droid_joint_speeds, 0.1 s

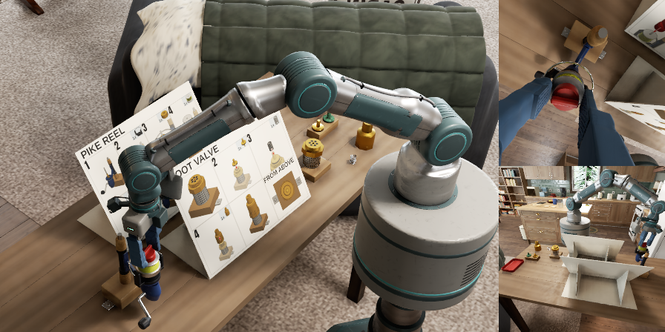R joints -64 55 63 -3 66 -133, 342 621 206, 2 -7 -100, 32 -94 8, 43. Torso joints 263. Base. Camera -566 1268 1410, 52 -55 -66, -71 -71 3

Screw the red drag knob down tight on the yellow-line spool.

[0.00, 0.03, -0.04, 0.00, -0.02, -0.50, 0.71, 0.000, 0.000, 0.000, 0.00]
